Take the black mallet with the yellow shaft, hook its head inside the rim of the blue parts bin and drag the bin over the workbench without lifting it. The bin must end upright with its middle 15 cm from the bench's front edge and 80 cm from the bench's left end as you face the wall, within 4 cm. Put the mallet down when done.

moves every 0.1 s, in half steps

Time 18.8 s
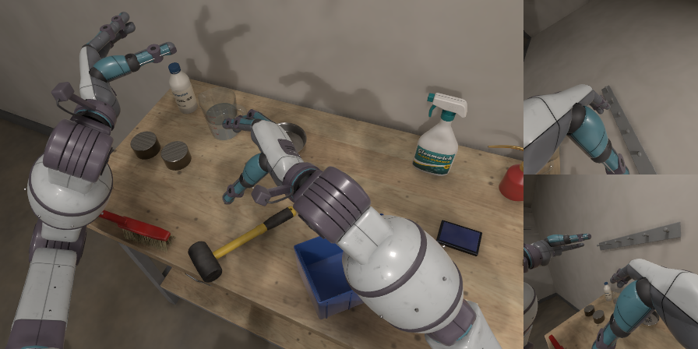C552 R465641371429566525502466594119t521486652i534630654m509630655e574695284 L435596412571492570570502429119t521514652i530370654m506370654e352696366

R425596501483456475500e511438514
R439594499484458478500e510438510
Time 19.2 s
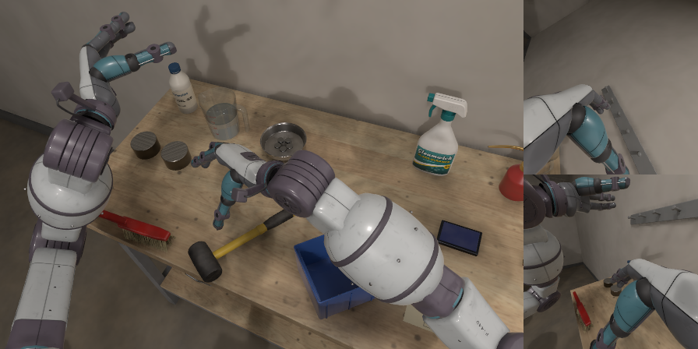C552 R452663369438579495467480592119t521486652i534630654m509630655e576682287 L435596412571492570570502429119t521514652i530370654m506370654e352696366

R483586505484472489500e509442504
R495578507486476492500e509442503
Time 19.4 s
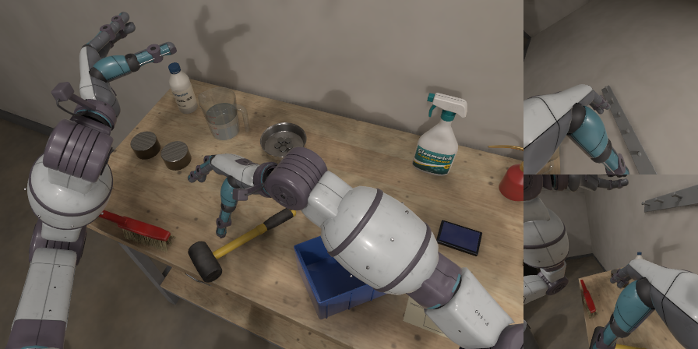C552 R450673369443581484456487589119t521486652i534630654m509630655e577675288 L435596412571492570570502429119t521514652i530370654m506370654e352696366

R506574511489480494500e508444501
R517568513489486496500e508446499
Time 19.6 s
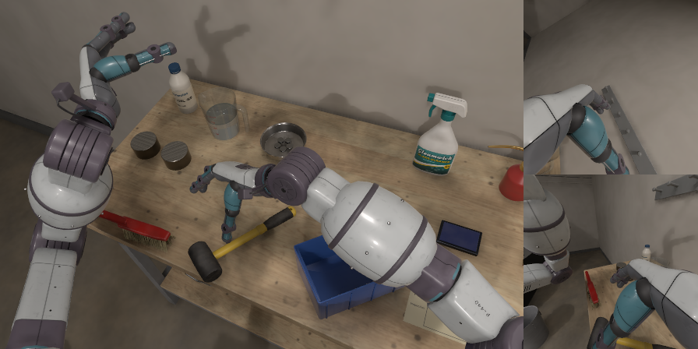C552 R450681370447581476449492586119t521486652i534630654m509630655e578669288 L435596412571492570570502429119t521514652i530370654m506370654e352696366

R523560516489490498500e508448497
R530554519492494499500e507454495
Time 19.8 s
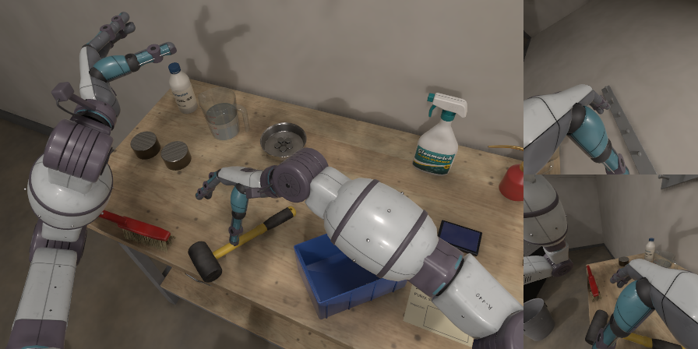C552 R452688371449581470445496584119t521486652i534630654m509630655e579664288 L435596412571492570570502429119t521514652i530370654m506370654e353696366

R534548522496498499500e507456493
R536542522496500499500e505460493
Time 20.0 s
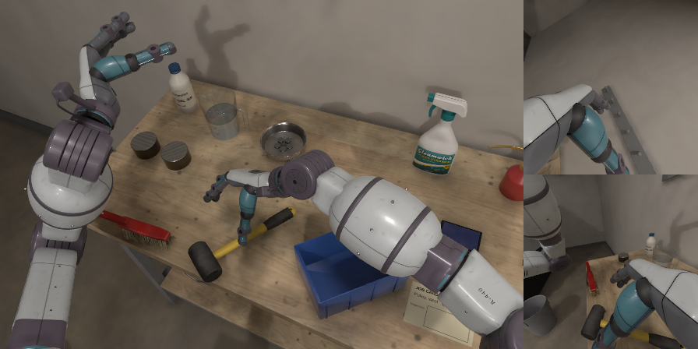C552 R456694374449580468444498583119t521486652i534630654m509630655e579659287 L435596412571492570570502429119t521514652i530370654m506370654e353696366

R536536520e505464493
R534530518e505468493
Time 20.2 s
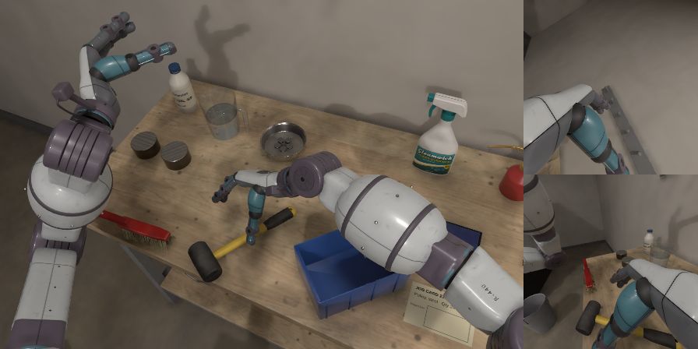C552 R459697375449580467444499583119t521486652i534630654m509630655e580655286 L435596412571492570570502429119t521514652i530370654m506370654e352696366

R531526517500502498500e501472496
R527516515e501476496
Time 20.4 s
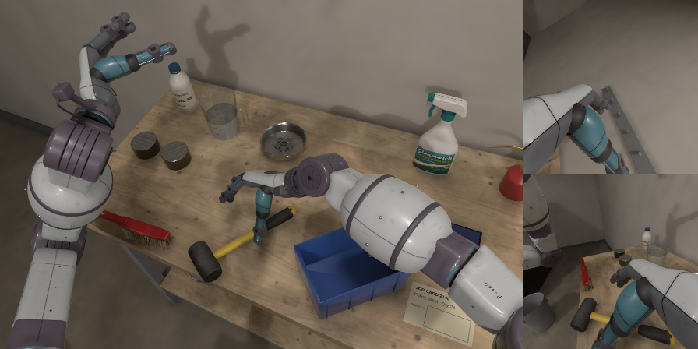C552 R464700378449580467445499583119t521486652i534630654m509630655e580653286 L435596412571492570570502429119t521514652i530370654m506370654e352696366

R520514511500502498500e500480498
R516512507e502490498
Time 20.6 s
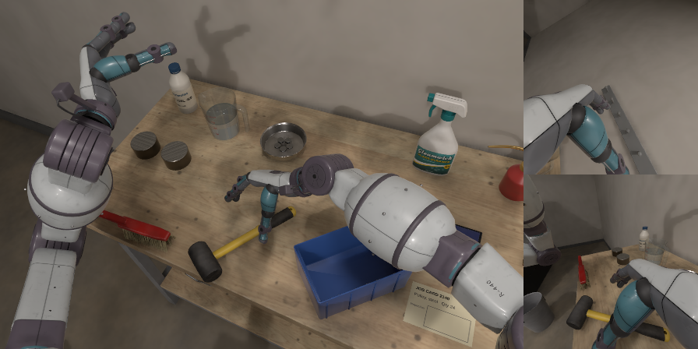C552 R466702379450580467445500584119t521486652i534630654m509630655e580651286 L435596412571492570570502428119t521514652i530370654m506370654e352696366

R509502506500502500500e502492498
hold
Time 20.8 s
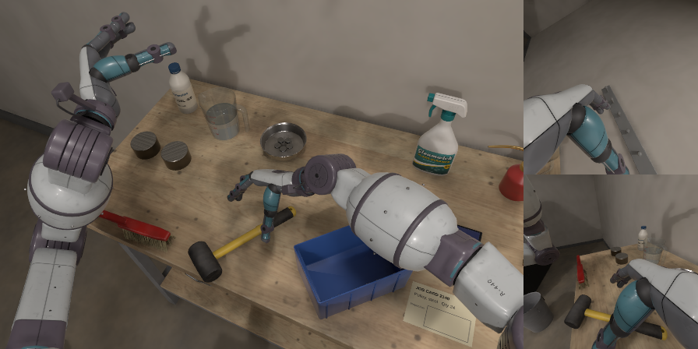C552 R467703380449580467446500584119t521486652i534630654m509630655e580650286 L435596412571492570570502428119t521514652i530370654m506370654e352696366

R500498500
hold
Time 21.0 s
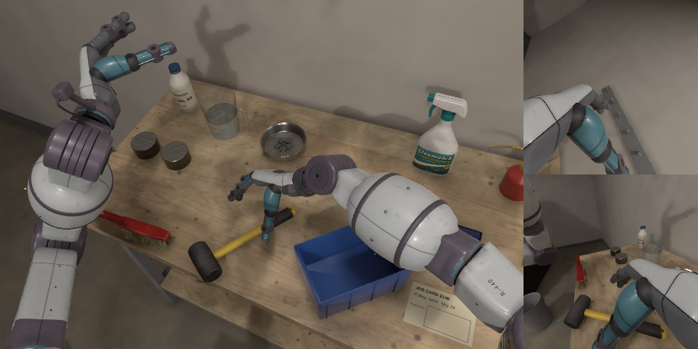C552 R468703380449580468446500584119t521486652i534630654m509630655e580650285 L435596412571492570570502428119t521514652i530370654m506370654e353696366

hold
R491512506t500502501i500495501m500498500
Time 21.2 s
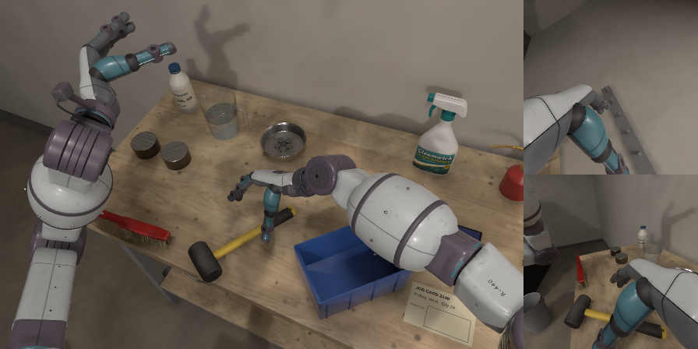C552 R467703380449580468446500584119t521486652i534630654m509630655e580650285 L435596412571492570570502428119t521514652i530370654m506370654e353696366

R480526512t500505501i500492501m500494500
R470548515t500508501i500490500m500491500
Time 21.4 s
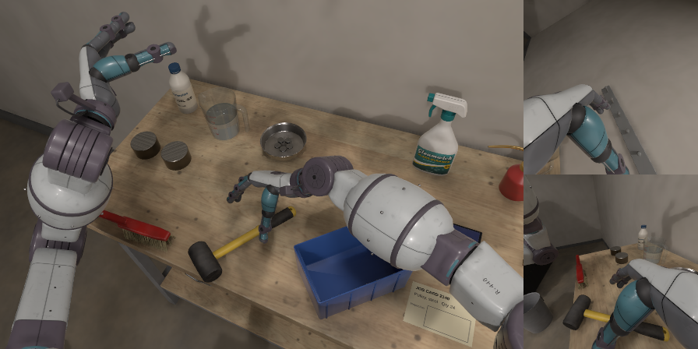C552 R465705381449580468446500584118t522488652i534624655m509628654e579651287 L435596412571492570570502429119t521514652i530370654m506370654e353696366

R468562516t500510501i500490500m500490500e477526529
R475570510t500511501i500490500m500490500e480532524
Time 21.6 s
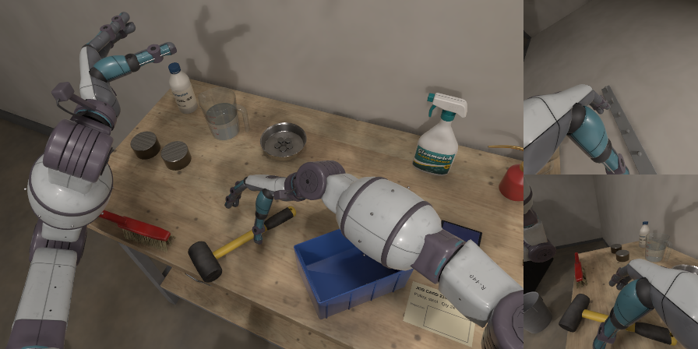C552 R462712383449580467446500584106t522493653i534617654m509621654e576655291 L435596412571492570570502429119t521514652i530370654m506370654e353696366

R487568506i500490500m500490500e488538514
R494568503i500489500m500489500e492540510
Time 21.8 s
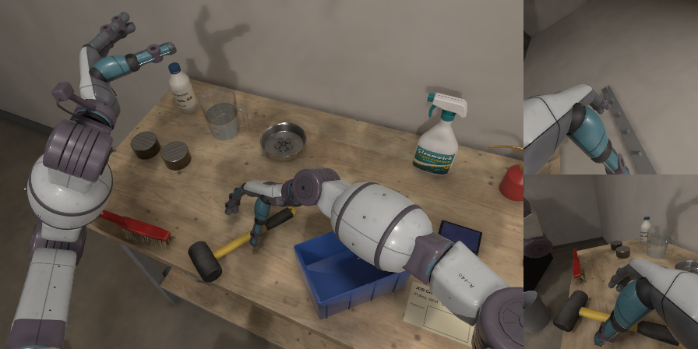C552 R460720383449580467446500584091t522502655i534611655m509615654e575659292 L435596412571492570570502429119t521514652i530370654m506370654e352696366

R498562502t500502498i500489500m500489500e495534505
R500556502t500505499i500495500m500489500e496530503
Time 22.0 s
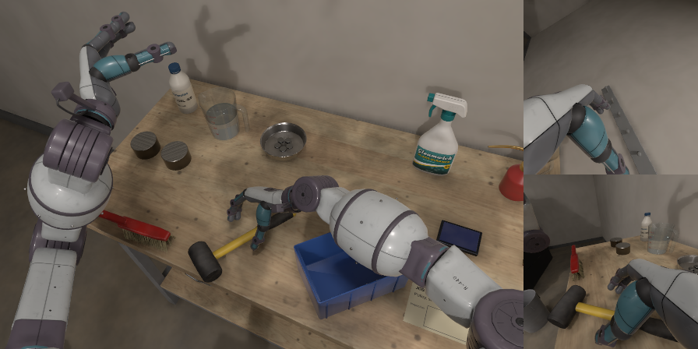C552 R460725384449580467446500584085t522502654i534606655m509609654e574663293 L435596412571492570570502429119t521514652i530370654m506370654e352696366

R502552500t500508499i500495500m500495500e496530503
R504536501t500510500m500495500
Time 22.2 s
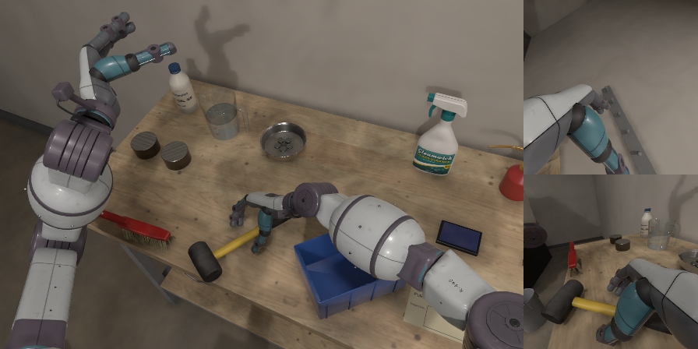C552 R460732384449580467446500584074t522507653i534601655m509602655e574666293 L435596412571492570570502429119t521514652i530370654m506370654e353696366

R504528501t500511500i500497500 L500500500
R505516503i500496500m500495499
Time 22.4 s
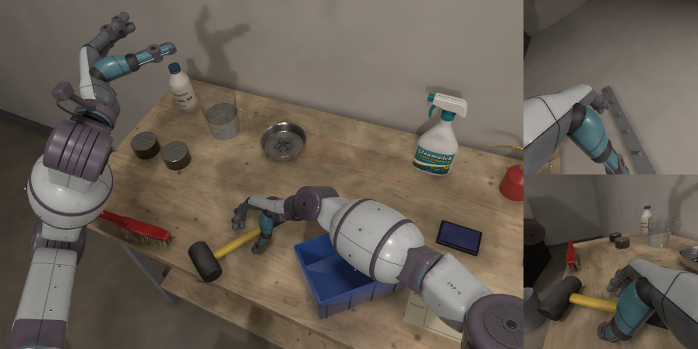C552 R460735384449580467446500584066t522514653i534599655m509600655e573668293 L435596412571492570570502428119t521514652i530370654m506370654e353696366

R502510502t500499500i500499500m500499500
Rt499500500
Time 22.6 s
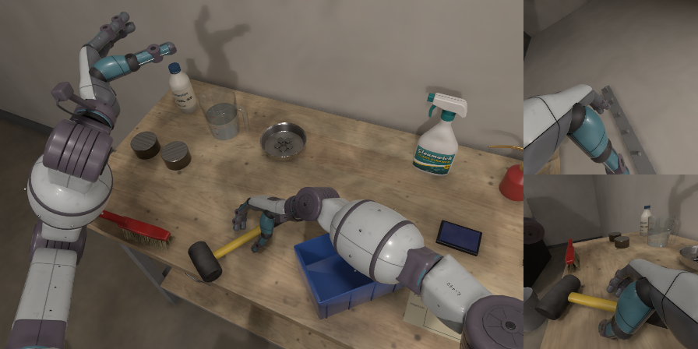C552 R461736384449580468446499584061t522517653i534597655m509598654e573669293 L435596412571492570570502428119t521514652i530370654m506370654e352696366

R502506500t500501500m500500501
hold
Rt500502500
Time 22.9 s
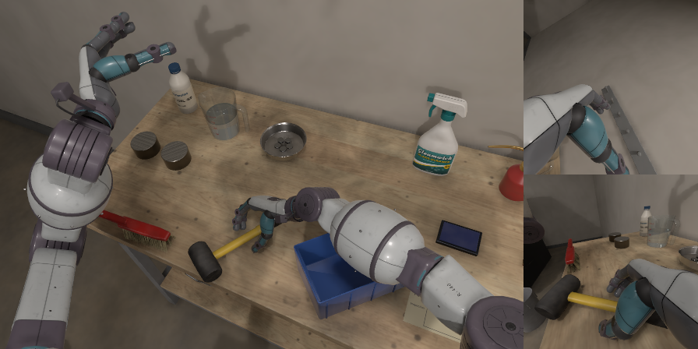C552 R461736384449580468446499584060t522517653i534598655m510598654e574669293 L435596412571492570570502428119t521514652i530370654m506370654e352696366

Ri500498500m499499500
R498504498t500505500i500495500m499495500
R497502494500500500500t500508500i500492500m499492500
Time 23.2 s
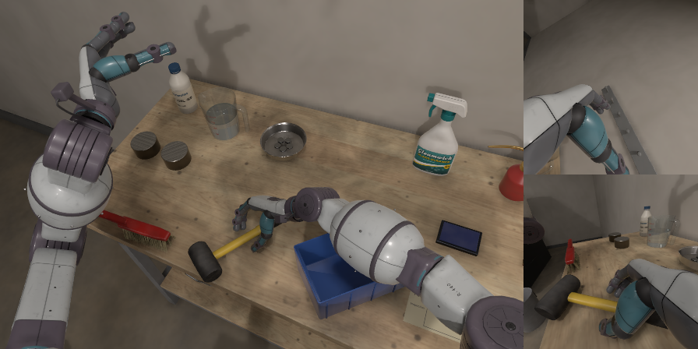C552 R461736384449580468446499584058t522518653i534596655m510598654e574669293 L435596412571492570570502428119t521514652i530370654m506370654e352696366

R495500493t500510500i500490500m499489500
R495498495t500511500i500489500m500488500
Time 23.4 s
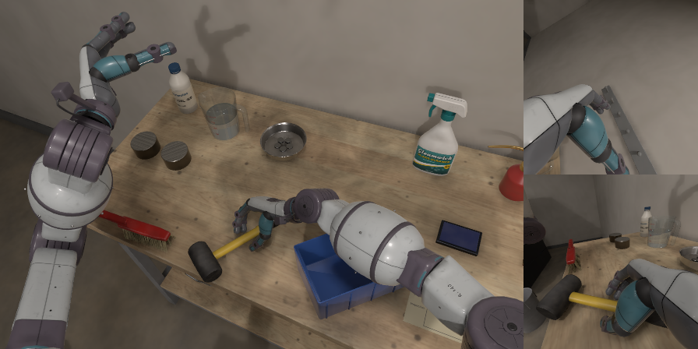C552 R460736384449580469446498584042t522526653i534588655m509589654e574669293 L435596412571492570570502428119t521514652i530370654m506370654e352696366

Rt500510500i500489500m500489500
Rt500510500i500489500m500489500
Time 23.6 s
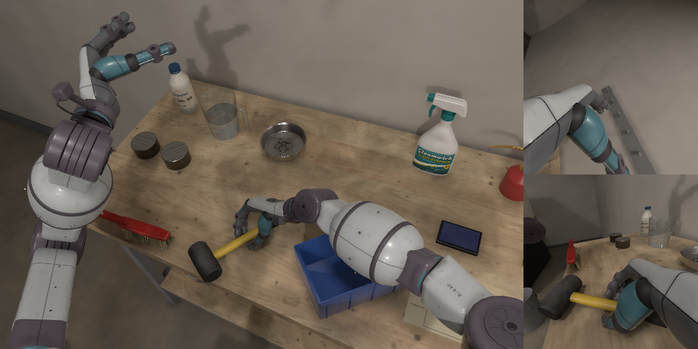C552 R460736383449580468446499584028t522532653i534581655m509582654e574669293 L435596412571492570570502429119t521514652i530370654m506370654e353696366

Rt500510500i500489500m500489500
Rt500510500i500498500m500495500
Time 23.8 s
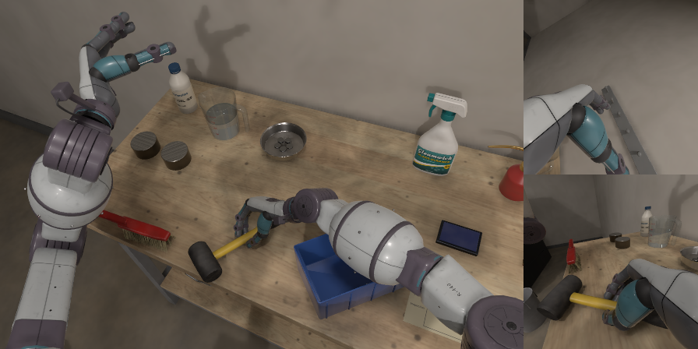C552 R460736384449580468446499584019t522537654i534577656m509576655e574669293 L435596412571492570570502429119t521514652i530370654m506370654e352696366

Rt500499500i500498499m499500500
R500500498t501511496i498492497m499495497
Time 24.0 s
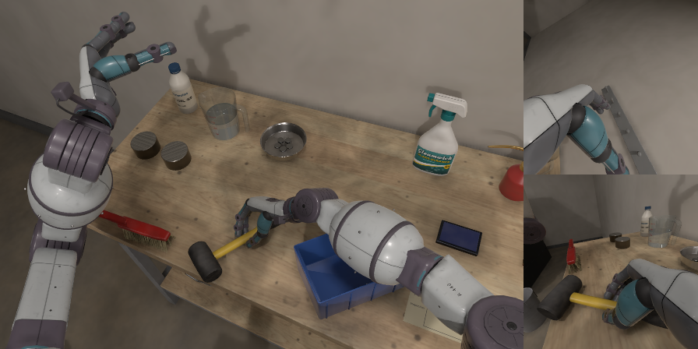C552 R460736383449580468446499584020t522537654i534578655m509577655e574669293 L435596412571492570570502429119t521514652i530370654m506370654e352696366

Rt502523491i498485495m499489494
Rt503532487i497481493m499485493
